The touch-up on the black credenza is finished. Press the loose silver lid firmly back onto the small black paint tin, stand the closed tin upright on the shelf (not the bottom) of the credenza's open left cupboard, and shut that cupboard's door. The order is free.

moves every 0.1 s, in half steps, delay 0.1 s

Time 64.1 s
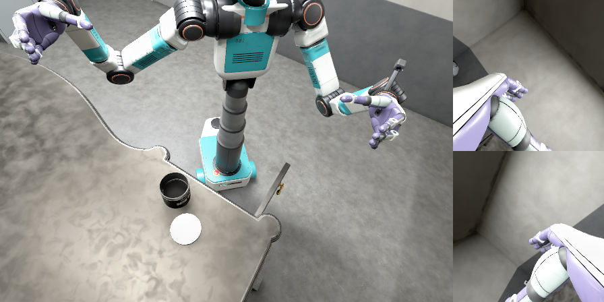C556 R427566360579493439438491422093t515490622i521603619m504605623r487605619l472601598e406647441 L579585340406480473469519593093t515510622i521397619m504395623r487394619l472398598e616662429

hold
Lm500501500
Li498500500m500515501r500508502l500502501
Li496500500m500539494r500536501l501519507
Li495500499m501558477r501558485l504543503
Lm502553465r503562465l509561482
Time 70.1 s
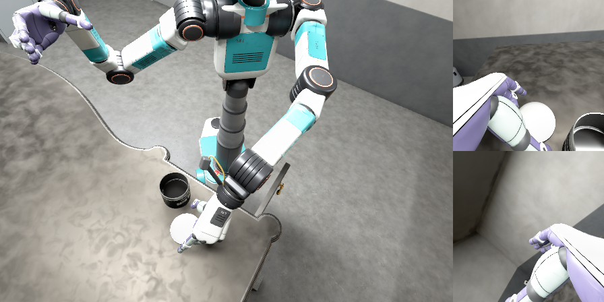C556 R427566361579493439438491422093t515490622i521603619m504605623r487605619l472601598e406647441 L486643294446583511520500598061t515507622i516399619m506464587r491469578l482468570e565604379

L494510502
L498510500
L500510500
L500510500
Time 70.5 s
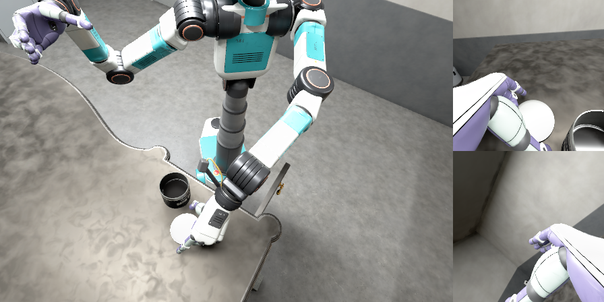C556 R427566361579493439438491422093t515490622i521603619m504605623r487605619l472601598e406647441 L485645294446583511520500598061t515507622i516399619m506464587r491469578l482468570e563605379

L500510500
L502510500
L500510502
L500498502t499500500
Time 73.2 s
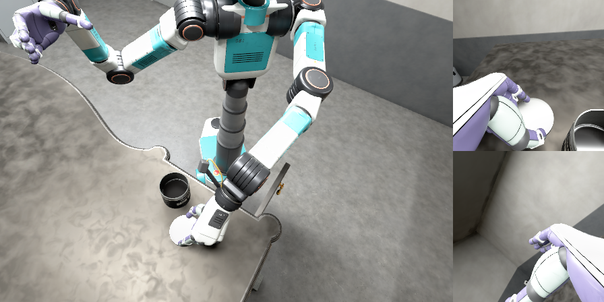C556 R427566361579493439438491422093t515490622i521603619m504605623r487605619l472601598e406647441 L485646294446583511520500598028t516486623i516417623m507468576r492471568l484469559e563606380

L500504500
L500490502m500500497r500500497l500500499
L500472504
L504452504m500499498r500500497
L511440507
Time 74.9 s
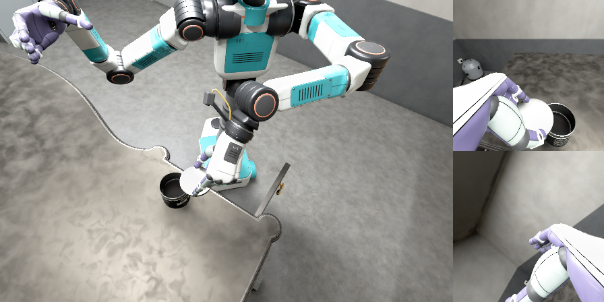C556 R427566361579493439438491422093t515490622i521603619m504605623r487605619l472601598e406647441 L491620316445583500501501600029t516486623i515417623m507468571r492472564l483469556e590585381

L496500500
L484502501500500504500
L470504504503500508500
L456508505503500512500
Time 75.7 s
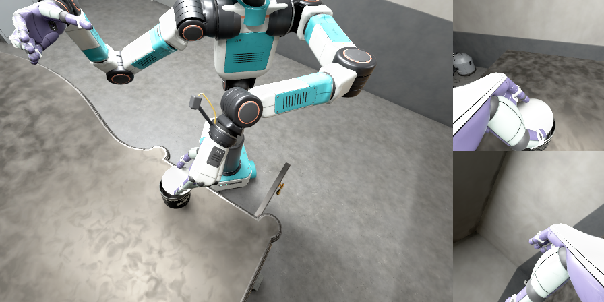C556 R426566360579493439438491422093t515490622i521603619m504605623r487605619l472601598e406647441 L479623317437577502501498600029t516486623i515417623m507468571r492472564l483469556e583590380

L494518502
L496510502
L494502500
L494500500
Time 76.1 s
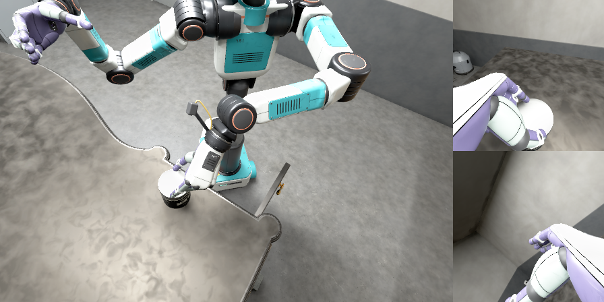C556 R427566361579493439438491422093t515490622i521603619m504605623r487605619l472601598e406647441 L477628317435576502501498600029t516486623i515417623m507468571r492472564l483469556e581593379

L494498502
L494500500500500494500
L496502500499500488500
L496504500499500486500
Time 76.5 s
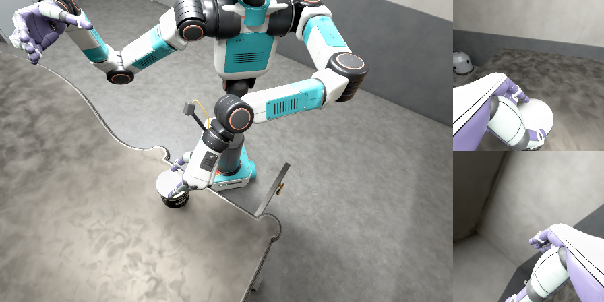C556 R427566361579493439438491422093t515490622i521603619m504605623r487605619l472601598e406647441 L476628317437577502501498600029t516486623i515417623m507468571r492472564l483469556e580592379

L496504500499500486500
L498502500499500490500
hold
hold
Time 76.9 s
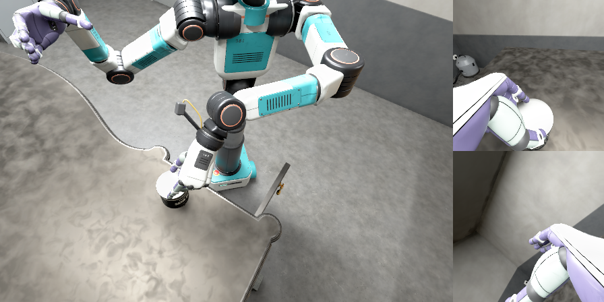C556 R427566361579493439438491422093t515490622i521603619m504605623r487605619l472601598e406647441 L475629317444583502501498600029t516487623i515417623m507468571r492472564l483469556e576590379

L502502502
L502508502
L502512500
L502518500
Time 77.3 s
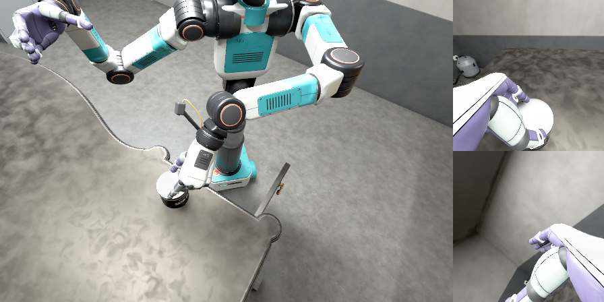C556 R427566361579493439438491422093t515490622i521603619m504605623r487605619l472601598e406647441 L475629317444583501501499600029t516487623i515417623m507468571r492472564l483469556e576590379

L500524500
L500526500
L502532500
L500536500
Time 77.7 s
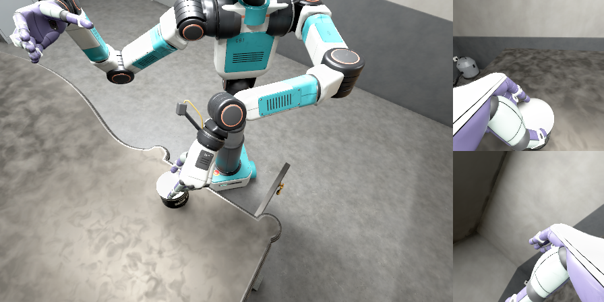C556 R427566361579493439438491422093t515490622i521603619m504605623r487605619l472601598e406647442 L476630317444583500501500600029t518487623i516417623m507468571r492472564l483469556e576590379

L500540500
L500542500
L500544498
L498544498
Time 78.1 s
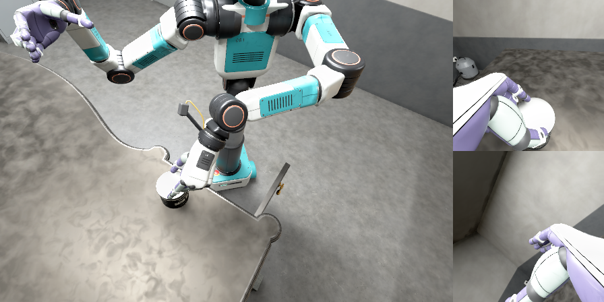C556 R427566361579493439438491422093t515490622i521603619m504605623r487605619l472601598e406647442 L476630317443582500501501600029t520486623i518416623m507468571r492472564l483469556e577591379

L498546500
hold
hold
L498546498
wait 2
R501506490 L498530500
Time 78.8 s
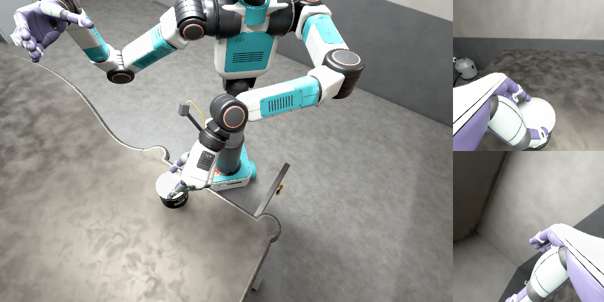C556 R427566361579493439438491422093t515490622i521603619m504605623r487605619l472601598e406647442 L476630317442582500502501600029t521486623i518417623m507468571r492472564l483469556e577591379

R505512486502500502500 L498516500t499463488i501538493m500500499
R509520483504498502500 L496502500t498475495i500525498m500499503r500499502l500500502
R513524485504498504500 L498490500t496502501i498499500m499498509r500500503l500500505
R517528485504498504500 L498488500t497518500i498482496m499499513r499499509l500500511
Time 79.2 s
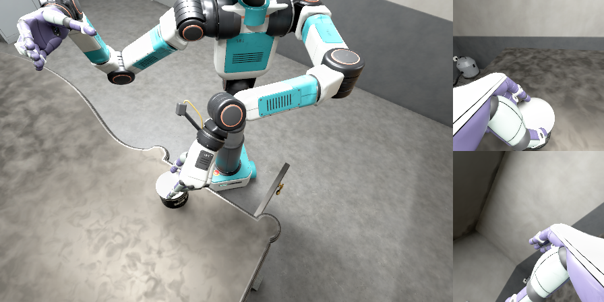C556 R428569359579495439439492421093t515490622i521603619m504605623r487605619l472601598e406648442 L476630317444583501501499600029t518486623i518417623m507467572r492471565l483469557e576590379

R521534482506498506500 Lt498523499i498478495m499498512l499499512
R524540478506498506500 L500494502t499524497m500497508
R528546472506496506500 L502494500t500512498i500493498r500499503l500498505
R528550470509496507500 L508484499t500503499m500498502r500499503
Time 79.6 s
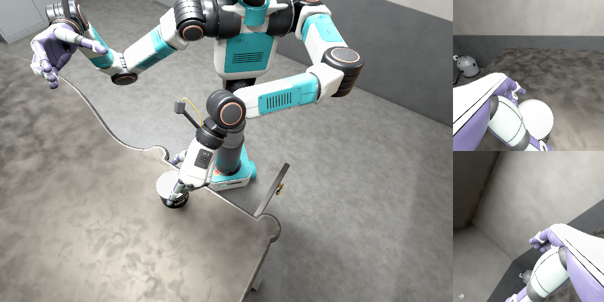C556 R433578354581501441441493420093t515490622i521603619m504605623r487605619l472601598e408650443 L475628317444583502501498600064t515509622i515396618m506465586r491470575l481469568e576589379

R528552470509496507500 L518472501l501499502
R530552470509496507500 L539470507r500499502
R532552469509498507500 L559476511500502502500
R532552469509498507500 L579484516498504504500
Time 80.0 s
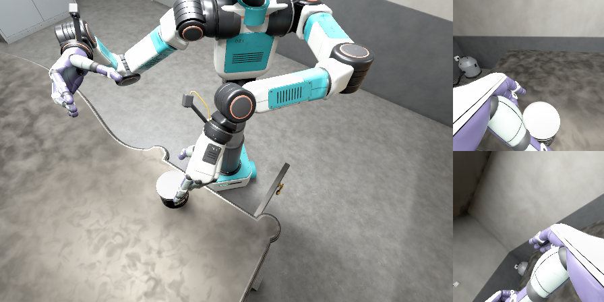C556 R440590347582509444444495417093t515490622i521603619m504605623r487605619l472601598e409651444 L482623318444583502501499600065t515510622i516396618m506464587r491469578l482468570e580586380

R532552469511496507500 L594494519498504504500
R530550470511496507500e492492503 L602500522498506504500
R528550470509496509500 L606504522498506504500t500498500i500502501
R530552472509498507500 L606510520498506504500t500495500i500505501
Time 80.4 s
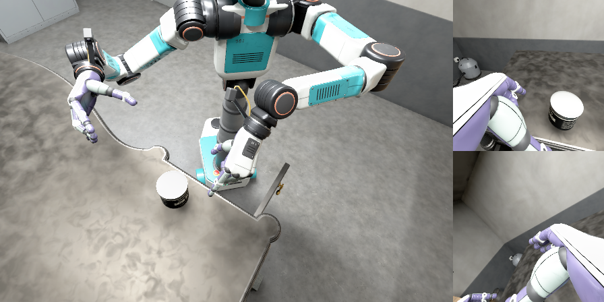C556 R446602340583517447446498416093t515490622i521603619m504605623r487605619l472601598e409651444 L503621322442581502504501600065t515510622i516396619m506464587r492469578l482468570e601587384

R532552469509498507500 L606514518498506506500t500491500i499508502
R531550465509496507500 L604520518500506504500t500489500i499509502
R531550465509496507500 L602528522500506504500t500489500
R530554470509498507500 L598536522498506504500t500489500i500504501
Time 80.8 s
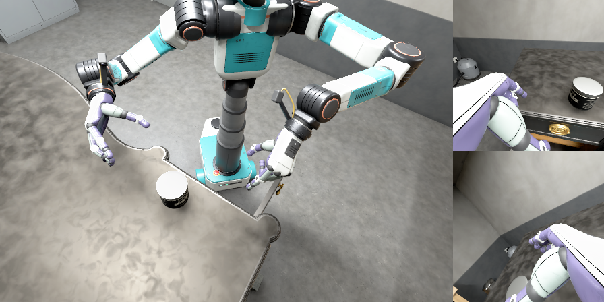C556 R453614333583525451449500414093t515490622i521603619m504605623r487605619l472601598e408650442 L526625326439579503508502600050t515500622i515405621m506464587r492469578l482468570e622592395

R526558476506498506500 L596542521500506502500t500489500i500504501e567524563
R521556480504498504500 L592550521500506502500t500491500i500506501e555524558
R517552483504498504500 L588554519500506502500t500493500i500508502
R515548487 L584562518502506502500t500495500i500510501
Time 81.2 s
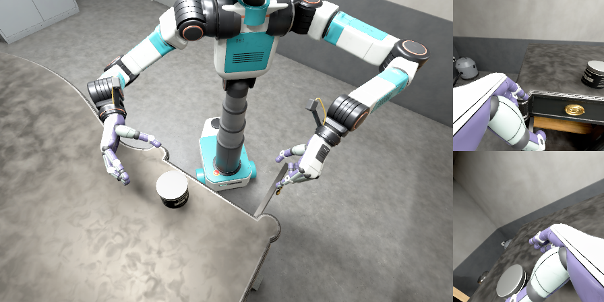C556 R459627328583531454451502413093t515490622i521603619m504605623r487605619l472601598e408650440 L547635331437578505512503599036t515488622i515411622m506464587r492469578l482468570e637598409

R511542491502500502500 L577560516500506502500i500511501
R508536495 L572556519500504502500t500497500i500512500
R506530498 L563548515500504502500t500496500i500512500
R504522498 L549538512t500495500
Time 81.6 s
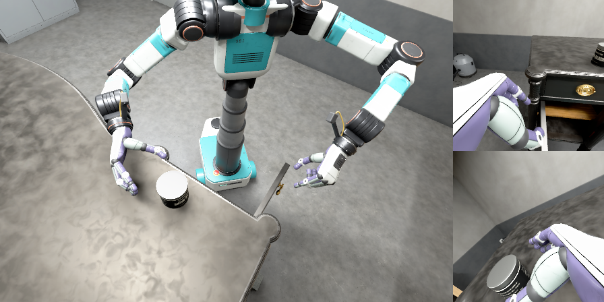C556 R461636326583532454451503413093t515490622i521603619m504605623r487605619l472601598e410653440 L564648335436577508516503599024t515483622i515424623m506464587r492469578l482468570e645606421

R502514500 L537530509502502500500t500494500i500508500
L519516507t500494500i501509499
L504504504t500493500i501510499
R500500500 Lt500491500i500504500
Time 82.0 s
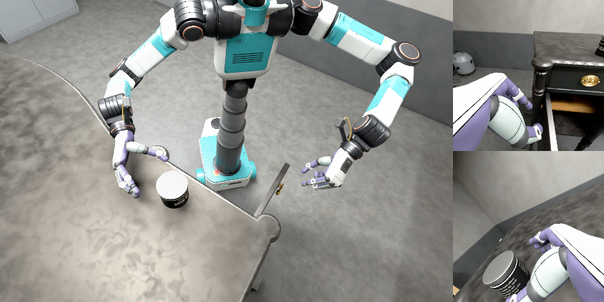C556 R462638326583533454451503413093t515490622i521603619m504605623r487605619l472601598e411654441 L570653337436576509517503598012t515477622i516435623m506464587r492469578l482468570e648610426

Lt500489500
Lt500495500i500501500
Lt500495500i501503500
R502500500 Lt500496498i501505499r500500499
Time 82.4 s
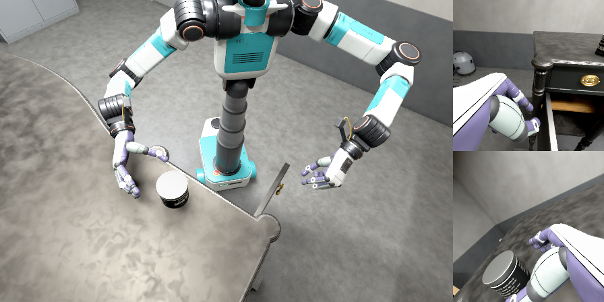C556 R462638326583533454451503413093t515490622i521603619m504605623r487605619l472601598e411654441 L570653337436576509517503598001t515467622i516438622m506464587r492469578l482468570e648610426

R512506495 Lt502483493i503517495m500501497r500501496l501500498
R523512490 Lt500498500i499500500m500501500r500500499l500500501
R533512485 Lt501493498i501507498m500501499r500500499l501500499
R541510483 Lt499505503i499493502m500500501r500500501l500499502
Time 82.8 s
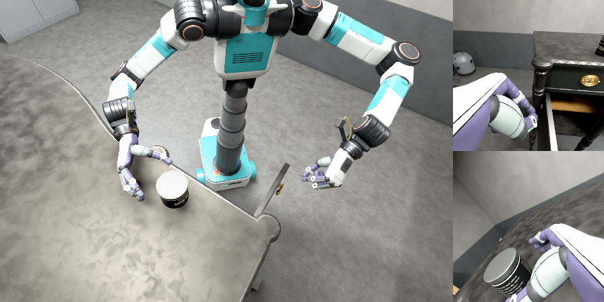C556 R465640324583532454451503413093t515490622i521603619m504605623r487605619l472601598e413655439 L570653337436576509517503598000t516460620i517446621m506464586r492469577l482468570e648610426

R541506483
R537504483t500502500i500499501m500498500r500498500l500499501 Li499494501
R527504486t500505500i500496501m500495500r500495500l500497502
R517502491e507502485
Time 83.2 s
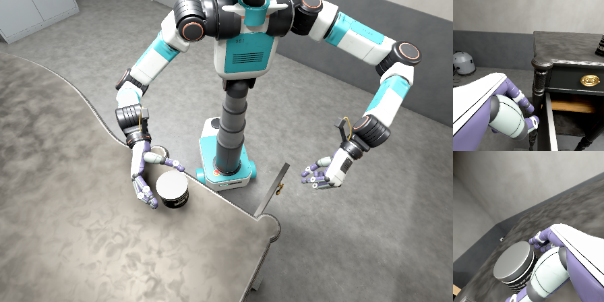C556 R474642320583532454451503413093t515491622i521603619m504604623r487604620l472601599e417659433 L570653337436576509517503598000t515464622i517441622m506464586r492469578l481467571e648609426

R510500497t500504500i500497501m500495500r500496500l500497502
Rt500504500m500496500r500497500l500497501
hold
Rt500504500i500498501m500497500r500497500l500498501
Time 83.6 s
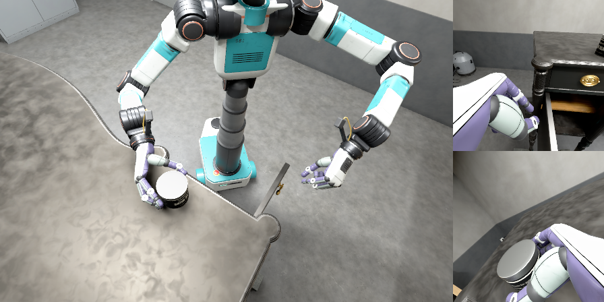C556 R476642320583533454451503413087t515497622i521599620m504598623r488599620l472597601e418660431 L570653337436576509517503598000t515464622i516441621m506464586r492469578l481467571e648609426

Rt500506500i500495501m500494500r500494500l500497502
Rt500509500i500492502m500491500r500491500
Rt500510500i500490502m500489500r500489500l501495502
Rt500510500m500489500r500489500l501493503
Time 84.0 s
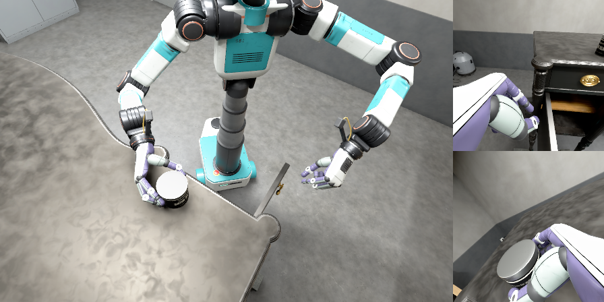C556 R476642320583533454451503413073t515504622i521593622m504591623r488591620l472594602e418660431 L570653337436576509517503598000t515464622i516441621m506464586r492469578l481467571e648609426

Rt500504500m500501500r500496500l501492503
Rt501516499i500489501m500497499r500499500l500494502
Rt502535495i499480501m500492499r500497500
Rt503547488i499472499m500486498r500495500
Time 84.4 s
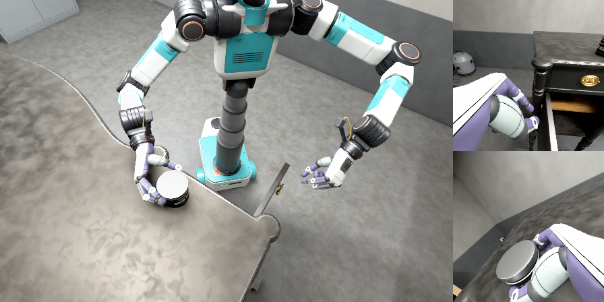C556 R476642320583533454451503413069t515505622i521589623m504589623r488587620l472585605e418660431 L570653337436576509517503598000t515464622i516441621m506464586r492469578l481467571e648609426

Rm500487499r500494500
Rt504547486i499470498m500485498l500498501
Rt504547486
hold
Rr501494500
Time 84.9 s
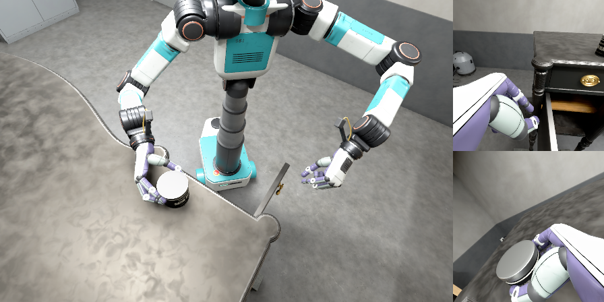C556 R476642320583532454451503413066t515507623i521589623m504588623r487586620l472584606e418660431 L570653337436576509517503598000t515464622i516441621m506464586r492469578l481467571e648609426

hold
hold
hold
hold
hold
hold
hold
Rt502547485i500470498m501485498r500494500
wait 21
Rt501546485i499471498
hold
hold
hold
hold
hold
R500498500
R500486498
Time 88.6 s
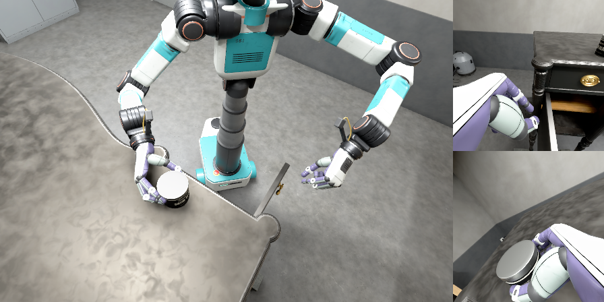C556 R476642320583533454451503413066t515507623i521589623m504588623r487586620l472583606e418660431 L570653337436576509517503598000t515464622i516441621m506464586r492469578l481467571e648609426

R504472500
R525468510
R550474522
R572486528500502500500
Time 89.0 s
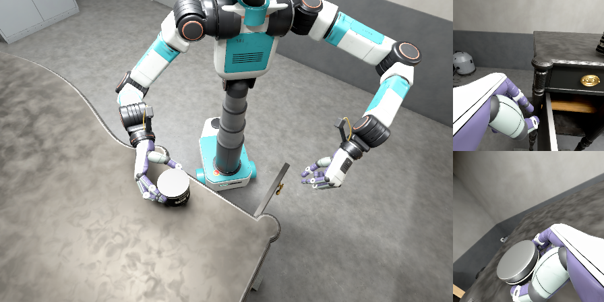C556 R478638320583533454451503413066t513508623i521589623m504589623r487587620l472583606e419660429 L570653337436576509517503598000t515464622i516441621m506464586r492469578l481467571e648609426

R587494533
R595496537500502500500
R597496539
R599498538
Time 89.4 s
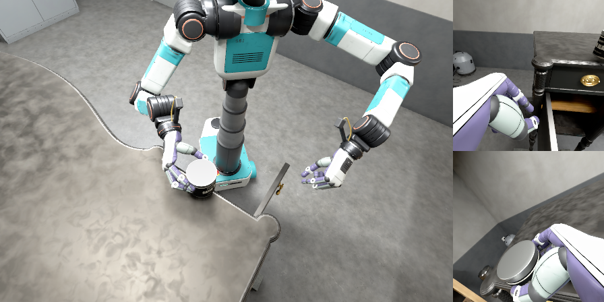C556 R496636327582533453449503414066t513508623i521589623m504589623r487587620l472583606e431668426 L570653337436576509517503598000t515464622i516441621m506464586r492469578l481467571e648609426

R597506537498502500500
R587524535e573534516
R571546531t504546485m501484499e555528540
R544574521e531520564
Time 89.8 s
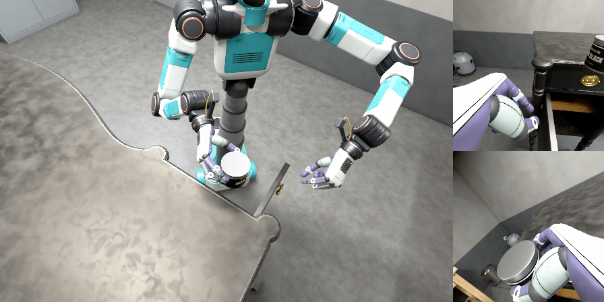C556 R517639335581533451448502415066t513508623i521589623m504589623r487587620l472583606e449677426 L570653337436576509517503598000t515464622i516441621m506464586r492469578l481467571e648609426

R519594513e508510576
R506600506e497504570
R502598502e499500558
R502592502e502500548
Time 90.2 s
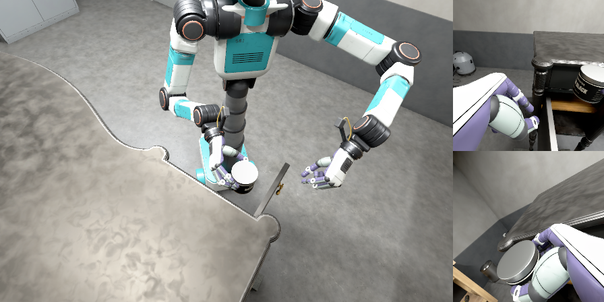C556 R523658338581533452448502414066t513508623i521589623m504589623r487587620l472583606e453680441 L570653337436576509517503598000t515464622i516441621m506464586r492469578l481467571e648609426

R502584504e507500538
R502568502t505546485m500484498e508500527
R498552500e505500518
R498528500e503500508
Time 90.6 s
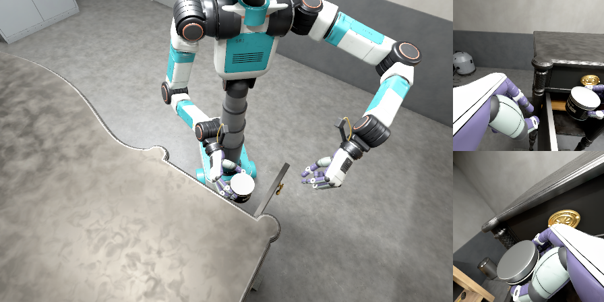C556 R524677338581533452448502414066t513508623i521589623m504589623r487587620l472583606e454680449 L570653337436576509517503598000t515464622i516441621m506464586r492469578l481467571e648609426

R498508502502502500500e500500502
hold
hold
R500498500
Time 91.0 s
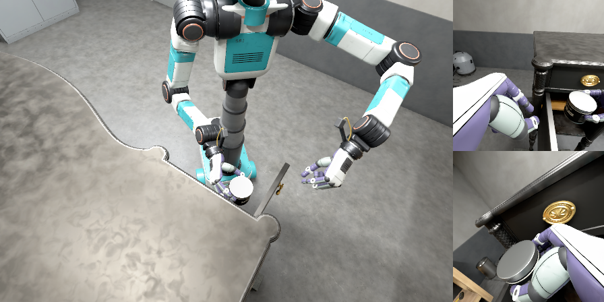C556 R524681338581533451448503415066t514508623i520589623m503589623r487587620l472583606e454680450 L570653337436576509517503598000t515464622i516441621m506464586r492469578l481467571e648609426

hold
R500496500
hold
hold
R500498500
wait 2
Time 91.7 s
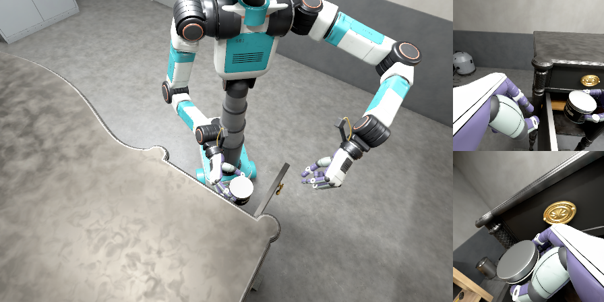C556 R524680338581533452448503415066t514508623i520589623m503589623r487587620l472583606e454680450 L570653337436576509517503598000t515464622i516441621m506464586r492469578l481467571e648609426

hold
R498504502e507506508 L500506498
R496514502e517516515 L500516498e498530500
R498526502e523530516 L500528500e498552502
R500536502e525540514 L500538500e500562502
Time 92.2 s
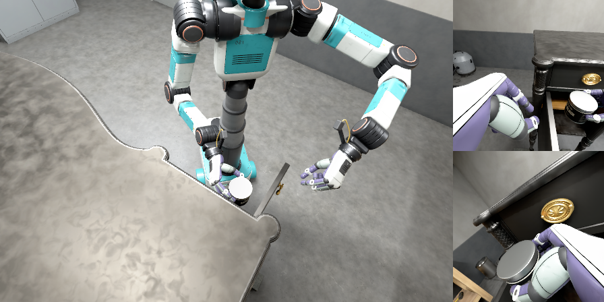C556 R524683338581533452448503415066t514508623i520589623m503589623r487587620l472583606e456682452 L570656337436576509517503598000t515464622i516441621m506464586r492469578l481467571e647612426

R500546500e527544514 L500546500e500568502
R500550500e525542512 L500550500e498568502
R500544500e517540509 L500546500e500558500
R498538502e515540507 L500540500e502552500
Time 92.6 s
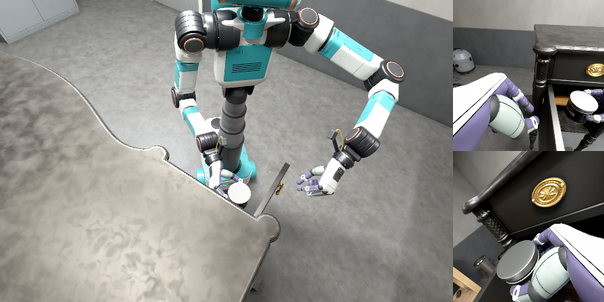C556 R524694338581533452448503415066t514508623i520589623m503589623r487587620l472583606e461691455 L570667337436576509517502598000t515464622i516441621m506464586r492469578l481467571e647627426

R498538502e512540505 L500538502e502552500
R500540502e512540505 L500540502e502552500
R500538500e512540505 L500540500e502552498
R500538500e512540503 L498540500e502552498
